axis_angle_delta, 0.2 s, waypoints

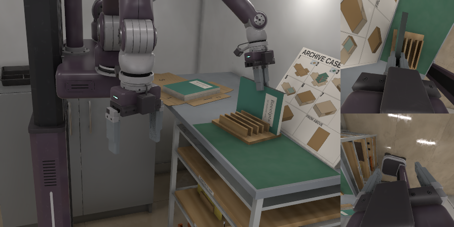R 71 -486 183, 0 0 -100, -89 -45 0, 94. L 566 -59 154, 11 -32 -94, -94 -33 0, 13. Base. Camera -29 -1225 552, 21 90 -38, 98 -21 5

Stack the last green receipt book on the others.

right position: 0.0 0.0 0.0
left position: 0.0 -0.1 1.8; rotation: -0.30 -0.95 0.12 0.1; gripper: 0.0
base: 0.0 0.0 0.0
